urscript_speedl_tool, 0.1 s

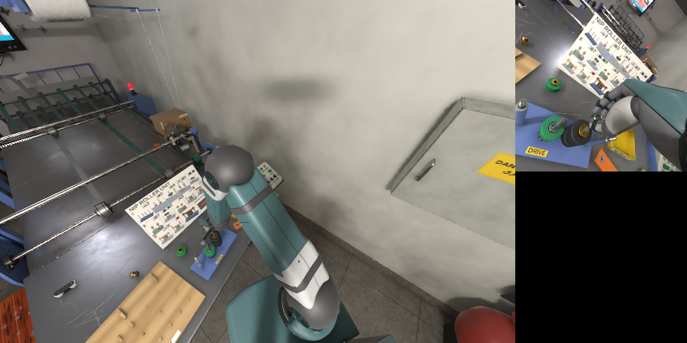R -236 781 406, 0 100 1, -73 -1 68, 12, tips 15 31 124, 23 57 125, 6 60 126. Base. Camera 993, 0 69 72, 100 0 0

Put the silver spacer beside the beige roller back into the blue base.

speedl(in_tool([0.121, -0.070, 0.071, 0.02, 0.06, -0.24]), a=5)
rq_move(254)
set_thumb([0.000, 0.000, 0.000])
set_index([0.000, 0.000, 0.000])
set_middle([0.000, 0.000, 0.000])
set_base([0.000, 0.000, 0.00])
